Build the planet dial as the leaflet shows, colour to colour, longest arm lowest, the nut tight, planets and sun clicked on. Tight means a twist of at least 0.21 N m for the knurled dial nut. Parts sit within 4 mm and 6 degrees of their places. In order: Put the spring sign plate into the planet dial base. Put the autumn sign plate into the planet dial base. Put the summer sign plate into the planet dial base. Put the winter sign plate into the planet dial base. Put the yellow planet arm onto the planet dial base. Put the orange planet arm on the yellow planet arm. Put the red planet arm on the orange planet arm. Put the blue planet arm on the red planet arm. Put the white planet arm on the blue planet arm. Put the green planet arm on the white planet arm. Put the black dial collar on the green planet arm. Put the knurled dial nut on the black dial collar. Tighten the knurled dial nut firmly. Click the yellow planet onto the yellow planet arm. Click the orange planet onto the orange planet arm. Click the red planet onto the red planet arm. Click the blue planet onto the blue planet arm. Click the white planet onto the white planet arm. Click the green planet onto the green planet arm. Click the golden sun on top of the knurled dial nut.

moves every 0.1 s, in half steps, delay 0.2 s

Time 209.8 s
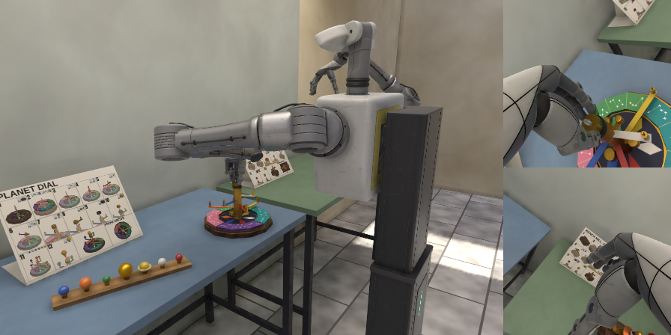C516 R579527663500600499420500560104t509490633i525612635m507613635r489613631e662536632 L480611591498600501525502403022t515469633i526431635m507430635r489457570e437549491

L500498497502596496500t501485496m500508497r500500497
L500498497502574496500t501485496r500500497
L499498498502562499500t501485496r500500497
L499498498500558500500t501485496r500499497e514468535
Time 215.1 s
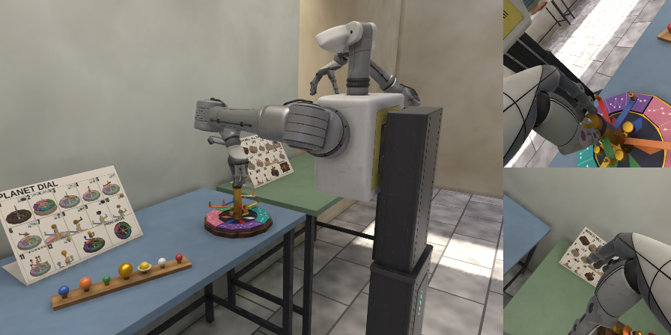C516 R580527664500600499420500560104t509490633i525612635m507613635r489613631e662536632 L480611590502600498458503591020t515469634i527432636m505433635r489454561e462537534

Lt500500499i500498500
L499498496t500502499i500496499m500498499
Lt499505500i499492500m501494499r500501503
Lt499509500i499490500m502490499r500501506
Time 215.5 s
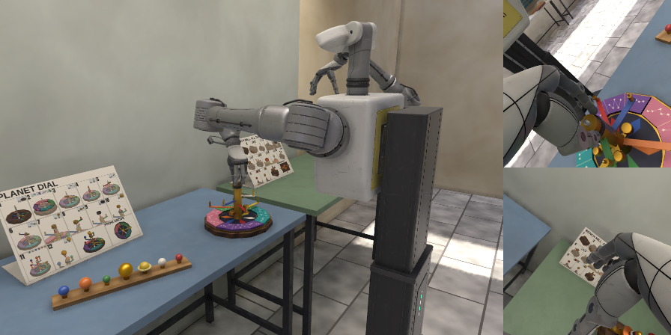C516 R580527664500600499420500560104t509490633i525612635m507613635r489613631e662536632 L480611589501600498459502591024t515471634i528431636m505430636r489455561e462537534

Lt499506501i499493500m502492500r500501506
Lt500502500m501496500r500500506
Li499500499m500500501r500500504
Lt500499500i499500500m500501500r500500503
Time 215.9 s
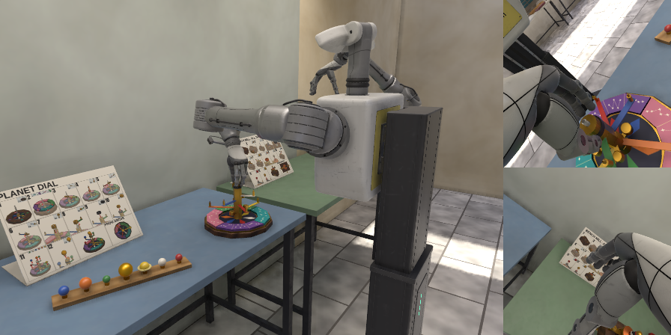C516 R580527664500600499420500560104t509490633i525612635m507613635r489613631e662536632 L480611589501600498459502591041t514478634i527421635m507421635r489456567e462537534

Lm500501500
hold
hold
L494470487503492500500t499504500i500496500m500496500
L484446472504480502500t499506500i500494500m500493500e468460464
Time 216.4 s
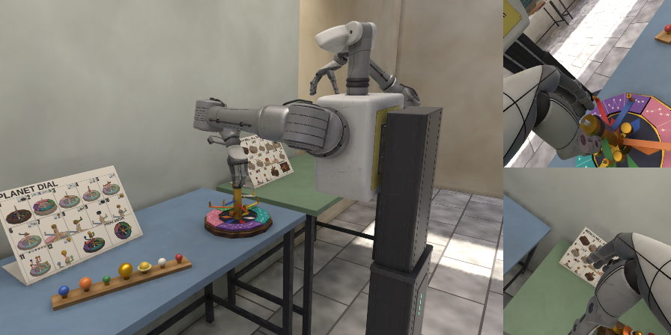C516 R580527664500600499420500560104t509490633i525612635m507613635r489613631e662536632 L480611589501600498459502591040t514477634i526421635m507421635r489456571e462537534

L462456438508460504500i500494500m500494500e435456422
L442482408509440505500e414468384
L430502391511430507500e412480357
L428512388509424508500e426484348
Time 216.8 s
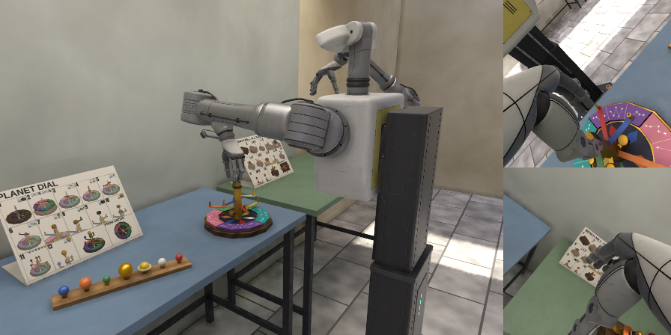C516 R580527664500600499420500560104t509490633i525612635m507613635r489613631e662536632 L470604576496600504430495571052t513483634i526415635m507415635r489456571e448529517

L432516390509420511500e442482343
L433518394507416512500e460478349
L433522397506414513500e475480354
L430526397503414516500e489482361
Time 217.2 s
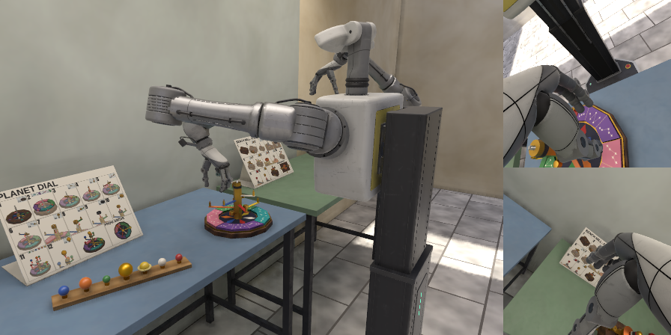C516 R580527664500600499420500560104t509490633i525612635m507613635r489613631e662537632 L455608554484599504403483519052t513483634i526415635m507415635r489456571e436523483

L430528397500414516500e499486373
L430530397497414515500e508486384
L430532400496414517500e514486398
L431534401493416516500e516490413
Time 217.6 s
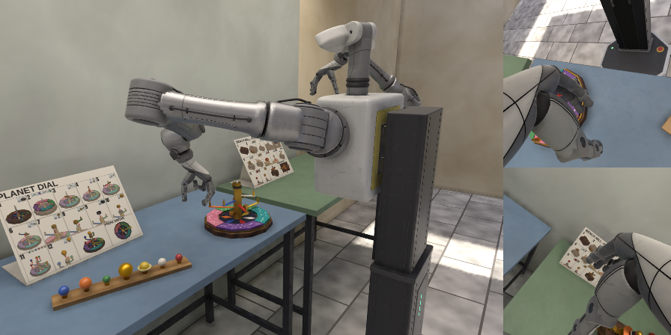C516 R580527664500600499420500560104t509490633i525612635m507613635r489613631e662537632 L441614535474596492410473465052t513483634i526415635m507415635r489456571e435520455

L432534403490418513500
L432536403489420512500
L433542404488424510500
L436544408488430507500
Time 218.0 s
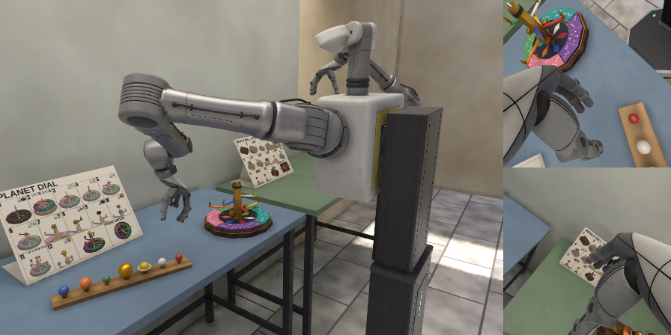C516 R580527664500600499420500560104t509490633i525612635m507613635r489613631e662537632 L426621514477592469450462422052t513483634i526415635m507415635r489456571e439519438

L443544420488440505500e505516475
L454540432489450506500e501512492
L466538450491462505500e499514496
L477534470494474502500e495518504
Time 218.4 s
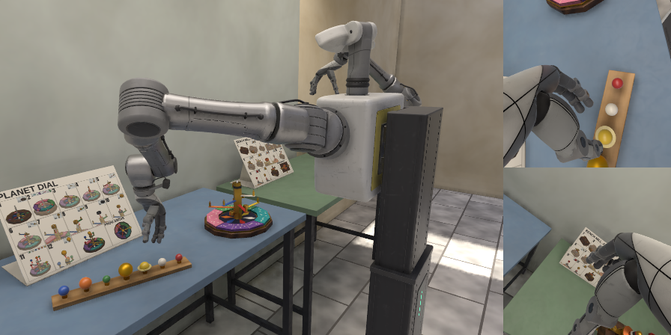C516 R579527663500600499420500560104t509490633i525612635m507613635r489613631e662536632 L414631496493588454491453412052t513483634i526415635m507415635r489456571e440522431

L488520486
L496506495498496501500
hold
hold
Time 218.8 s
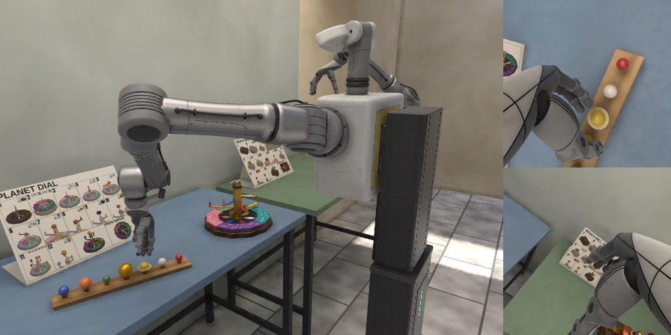C516 R579527664500600499420500560104t509490633i525612635m507613635r489613631e662537632 L411636491498587451503451413052t513483634i526415635m507415635r489456571e440524431

hold
L502498499
hold
L501498502
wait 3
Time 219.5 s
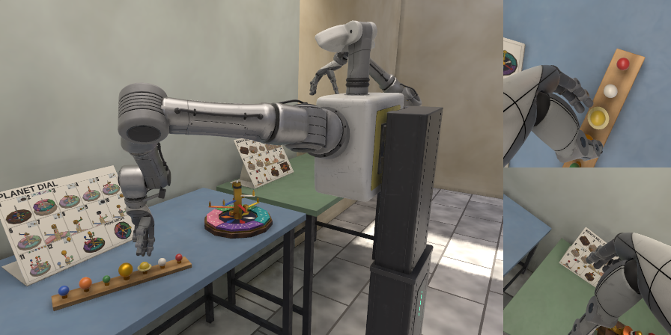C516 R580527664500600499420500560104t509490633i525612635m507613635r489613631e662537632 L411635492498587451503451413052t513483634i526415635m507415635r489456571e440524431

L500518497
L500538497
L500546497
L500542500501502502500t501497500i500502500m500502500
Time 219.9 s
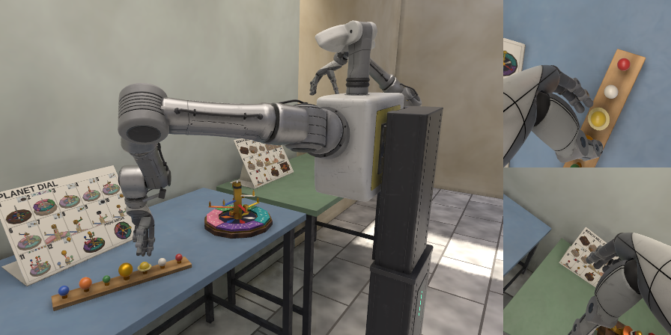C516 R580527664500600499420500560104t509490633i525612635m507613635r489613631e663537632 L411639492498587451503451413052t513483634i526415635m507415635r489456571e439526432

L502534499t500498500i500501500m500501500
L503522497t501494500i500502500m500502500r500500499
L502512499t500499500r500500501
Lt501496500i500503500m500504500
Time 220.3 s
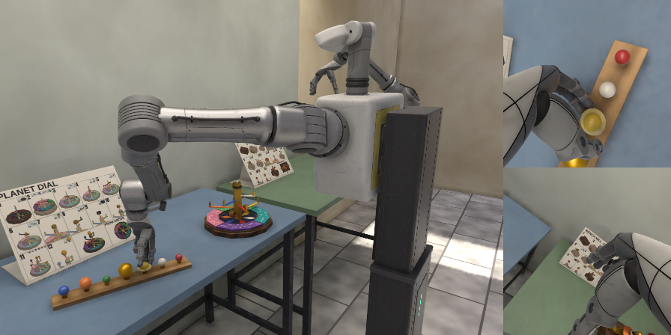C516 R579527664500600499420500560104t509490633i525612635m507613635r489613631e662537632 L411647492497587451502451413049t513481634i526416635m507416635r489456571e438531434

Lt501494500i500506500m500507500r500500501
Lt501491500i500508500m500510500
Lt502490500i500510500m500511500
Lt502490500i500511500m500511500
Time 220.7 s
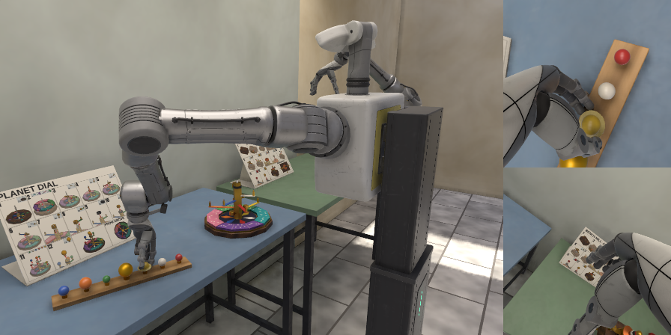C516 R580527664500600499420500560104t509490633i525612635m507613635r489613631e663537632 L411648492497587451502451413037t514476634i525423635m507421635r489456572e438532435

Lt500499499i500499500m500500499r500500499
Lt500496498i500499499m500499499r500500497
Lt500494498m500499499
L502494499t500493498i500503499m500503499r500500497
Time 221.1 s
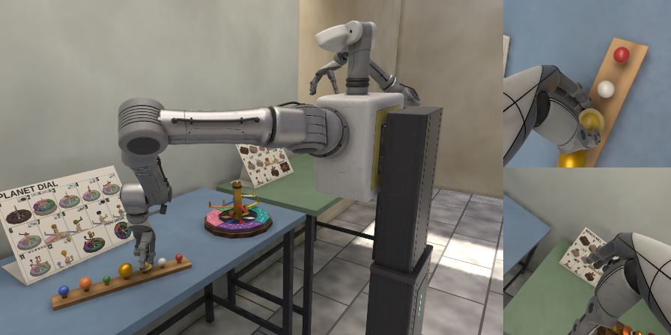C516 R580527663500600499420500560104t509490633i525612635m507613635r489613631e662537632 L411648492497587451502451413025t515470634i526429635m507429635r489456571e438532435

L502488499t500494499r500500497
L500480500t500495499r500500497
L501470502t500495499i499503500r500500497
L508442509500498500500t500495499r500500497
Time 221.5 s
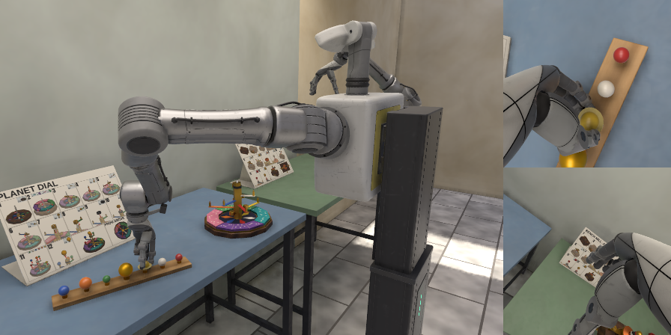C516 R579527664500600499420500560104t509490633i525612635m507613635r489613631e662537632 L410646492497587451502451413023t516468633i526429635m507429634r489456567e438530434

L515416521500496500500t500495499r500499497e509452492
L531404537500494500500t500494499i500504499m500503499r500499497e507448505
L546404555499494498500
L557412572499494498500t500494499r500499498
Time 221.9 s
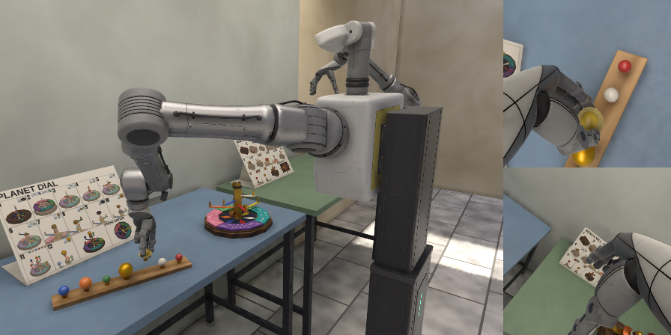C516 R579527663500600499420500560104t509490633i525612635m507613635r489613631e663537632 L412633495497587451504451413023t516468633i525429635m507429634r489456563e440522432

L561424582499494498500t500494499m500503500
L564434587499494498500t500494499r500499499
L566438588500492500500t500493498r500499499e490472563
L567446590500492500500t500493498m500504499e490472573
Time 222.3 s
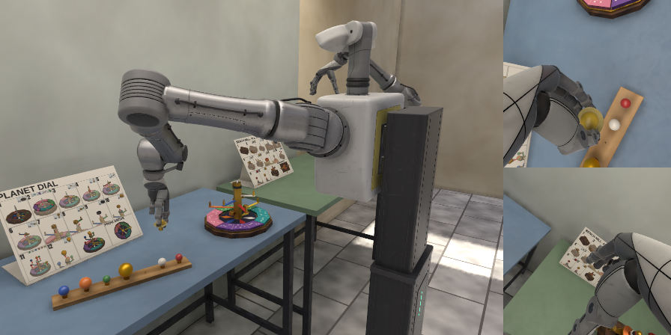C516 R580527664500600499420500560104t509490633i525612635m507613635r489613631e662536632 L424615511500587451508451413022t516468634i526429635m507430635r489455561e439515439

L570452593502494499500t500493498i499504499e491476583
L569460596502494499500t500493499e493480592
L568464594499492498500t500493499
L568468594500492500500t500493499
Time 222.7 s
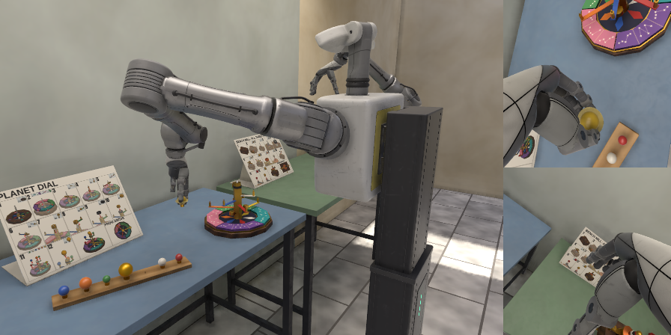C516 R580527664500600499420500560104t509490633i525612635m507613635r489613631e662536632 L441603534502587451513451414022t516468634i526429635m507430635r489454560e437509456

L568472594502492499500t500492498
L571478592502494499500t500492498e512490602
L573482590502494499500t500492498e519488604
L574486592503492500500t500493498
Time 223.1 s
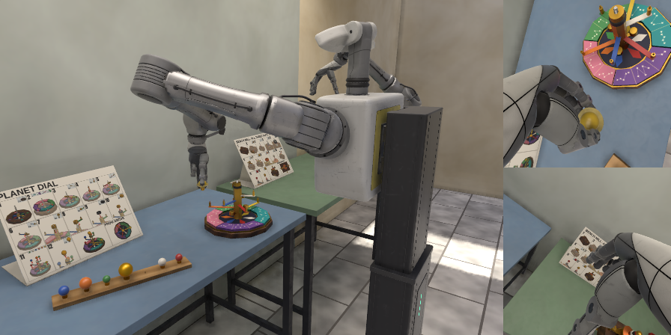C516 R580527664500600499420500560104t509490633i525612635m507613635r489613631e662536632 L454598552506587451517451415022t516468634i526430635m507430635r489454560e439506477

L574490595503492500500t500493498
L572496596502492499500t500493498
L572502596500494500500t500493498e544508609
L572508596501494502500t500493498e551512608
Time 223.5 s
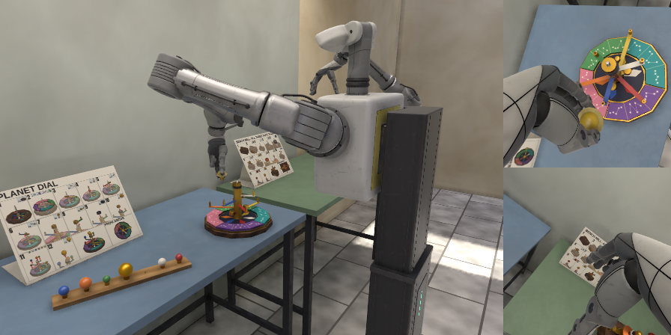C516 R580527664500600499420500560104t509490633i525612635m507613635r489613631e662536632 L472596576509587451522451416022t516468634i526430635m507430635r489454560e445507500

L571516597503494500500t500493498e554522603
L568528594503494500500t500493498
L564540590503494500500t500493498
L559556584503494500500t500493499i499503500
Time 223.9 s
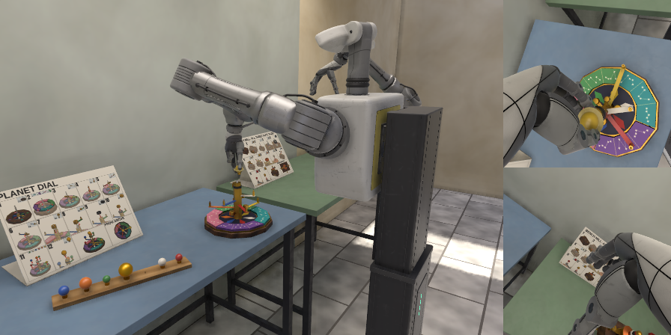C516 R580527664500600499420500560104t509490633i525612635m507613635r489613631e662536632 L485598595511587451525450417022t516468634i526430635m507430635r489454560e456511522

L551570574503494500500t500493499
L540582555503494500500t500493498e553566560
L529588535504494502500t500493498i500504499
L514580517t500493498
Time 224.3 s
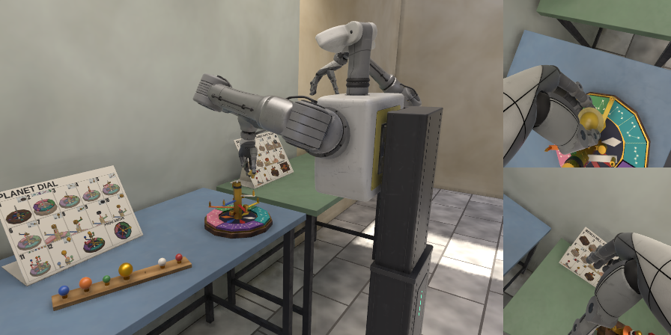C516 R580527664500600499420500560104t509490633i525612635m507613635r489613631e662536632 L499614614514586451530450419022t516468634i525429635m507430635r489454560e469524539

L503566503503498500500t500493498
L497542497t500493498
L497520497t500493498i499503499
L497508497t500492498
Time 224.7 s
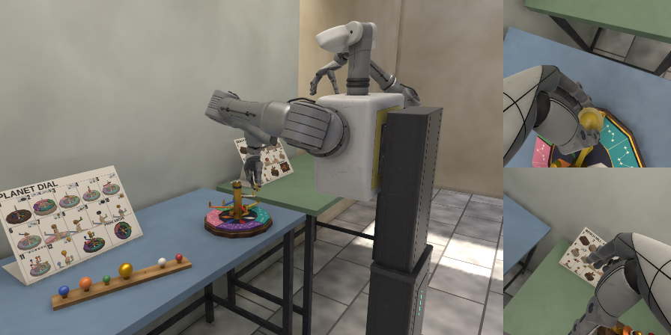C516 R580527664500600499420500560104t509490633i525612635m507613635r489613631e662536632 L501627617514587452531450419022t516468634i526430635m507430635r489454560e472534542

L500504497t500492498
Lt500493498
Lt500493498
Lt499493498
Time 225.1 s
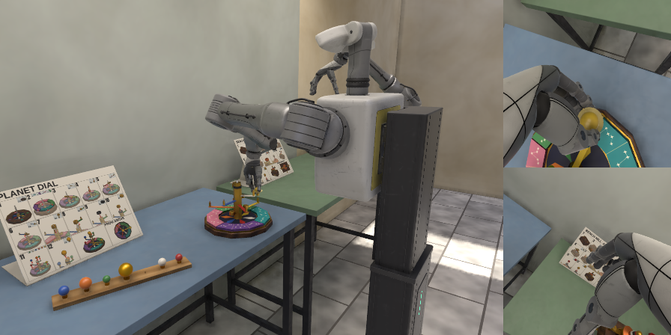C516 R580527664500600499420500560104t509490633i525612635m507613635r489613631e662536632 L501630617514587453531451419022t516468634i526430635m507430635r489454560e473535542

Lt499493498
Lt499493498
Lt499493498
L499498496t499493498
Lt499493498
Lt499493498
Lt499493498m500504498
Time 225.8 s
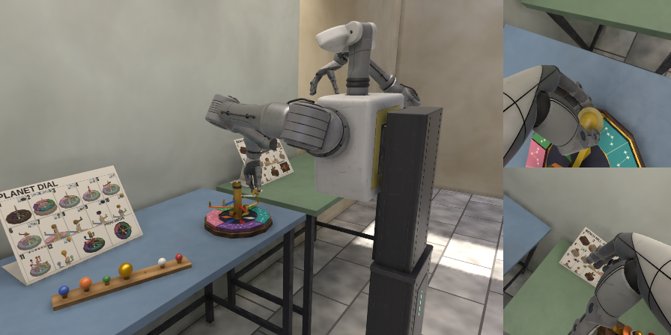C516 R580527664500600499420500560104t509490633i525612635m507613635r489613631e662536632 L500630617514587453531451419022t516468634i526430635m507430635r489454560e472535542

Lt499493498
Lt499493499
L501498494t499493499
L502500493t499492499
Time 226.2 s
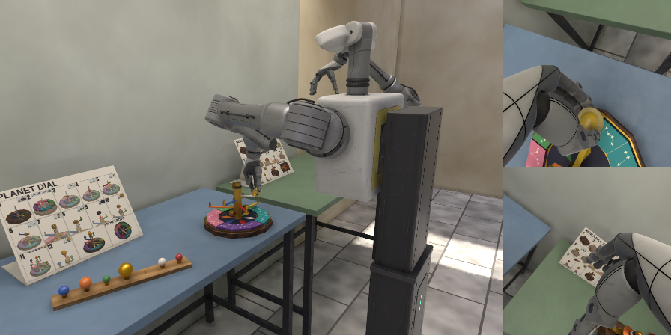C516 R580527664500600499420500560104t509490633i525612635m507613635r489613631e662536632 L500630617514587453531451419022t516468634i526430635m507431634r489454560e472535542

L502504493t499492498
L502508493t499492498
L501510494t499492498
L500510497t499493498
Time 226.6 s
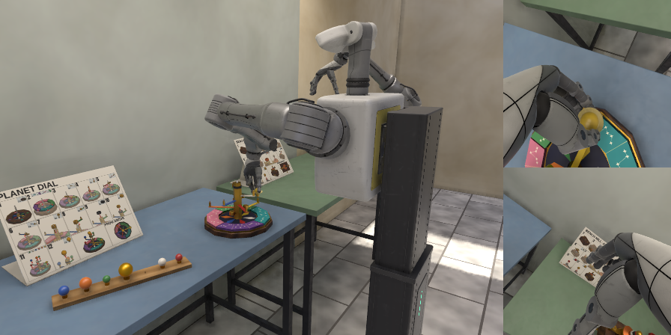C516 R580527664500600499420500560104t509490633i525612635m507613635r489613631e662536632 L501631616514587453531451419022t516468634i526430635m507431634r489454560e472536542

L499510498t499493498
L499512498t499493498
L500510497t499492498e509504508
Lt499492498m500503499e509500505
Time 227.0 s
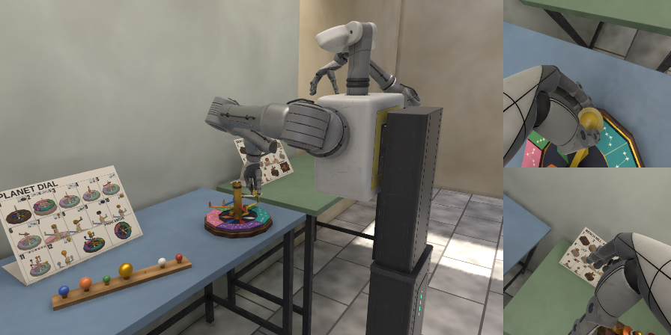C516 R580527664500600499420500560104t509490633i525612635m507613635r489613631e662536632 L500634616514587453531451419022t515468634i525430635m507431634r489454560e472538542

L499500496501500502500t499492498i500502500
L499500496t499492498
Lt499492498
Lt499493499m500502500
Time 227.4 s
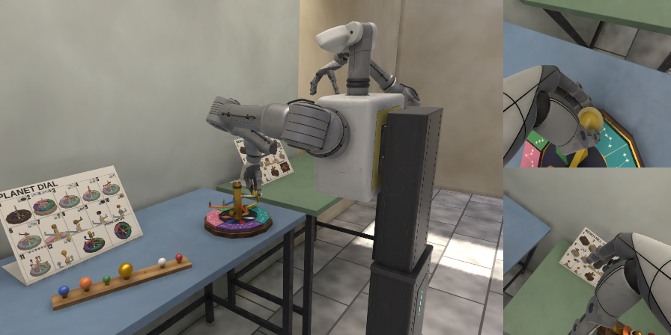C516 R580527664500600499420500560104t509490633i525612635m507613635r489613631e662536632 L500634616514587453532451419022t515468634i526430635m507431634r489454560e473537543

L500496497t499494499i499501500m500501500r500500501
L499494496t499495499
L499492496t499495499r500501502
L499490496t499496499i500502499r500501502
Lt499497499r500501502
L499494496t498498499r500500502
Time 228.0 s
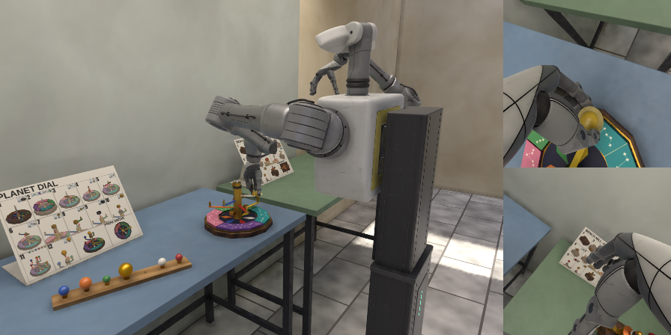C516 R580527664500600499420500560104t509490633i525612635m507613635r489613631e662536632 L500633616514587453532451419022t516467634i526428636m507430635r489455562e472536542

Lt498498499
Lt498498499r500500501
Lt499499500i500502500m500501500
Lt500500501i500501500m500501500r500500499
Lt500501500i500499500m500499500
hold
Lt500502500i500499500m500499500
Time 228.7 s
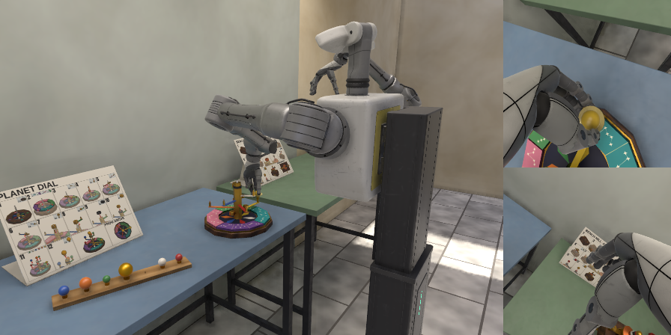C516 R580527664500600499420500560104t509490633i525612635m507613635r489613631e662536632 L500633616514587453532451419025t516468634i527426636m507428636r489455563e472536542

Li500499500m500499500
Lt499505500i500495499m500495499r500500501
Lt499509500i499492499m500492499r500501504
Lt498512500i499490500m500490500r500501505
Lt498511500m500491500r500501505
Li500497500r500501504
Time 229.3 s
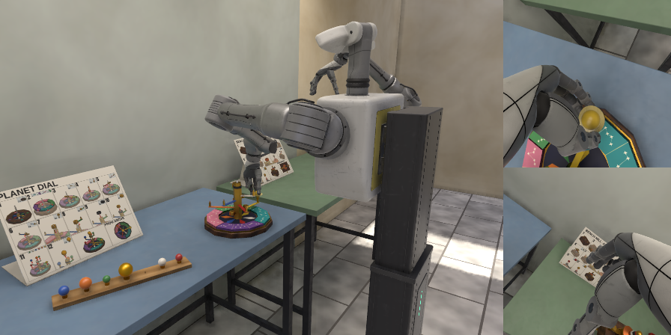C516 R580527664500600499420500560104t509490633i525612635m507613635r489613631e662536632 L500633616514587453532451419038t514475634i526419635m507422635r489455566e472536542

Lr500501503
hold
hold
L499472496t500498500i500503500m500503500
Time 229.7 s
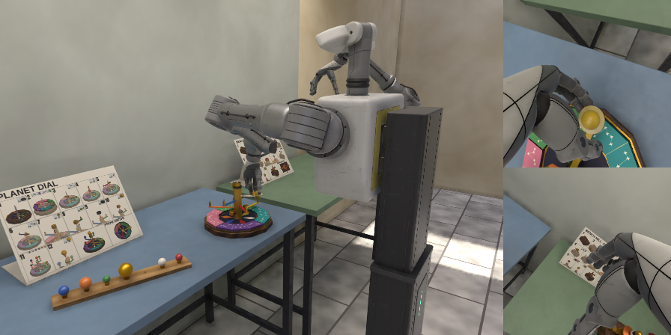C516 R580527664500600499420500560104t509490633i525612635m507613635r489613631e662536632 L500633616514587453532451419053t513484634i526415635m507415635r489457571e472536542

L498428494t500494500i500502500m500502500
L489398483503496503500t500498500i500501500m500501500
L475390464504494505500t500498500m500501500e471414465
L457400442505492506500t500501500i500501500
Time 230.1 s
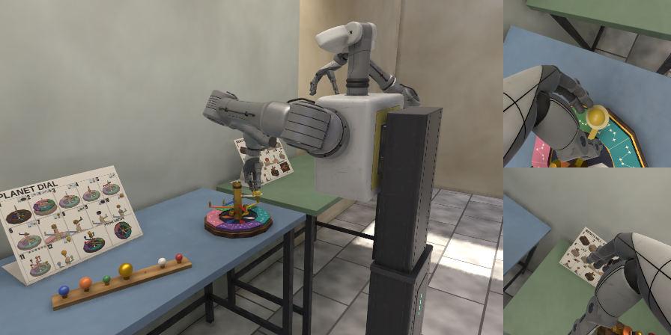C516 R580527664500600499420500560104t509490633i525612635m507613635r489613631e662536632 L499620615513588454533453418047t514480634i526416635m507417635r489457571e469527539

L439422423504492507500
L425444409504492507500
L415460401504490507500e442452408
L417472400504490507500e449462407
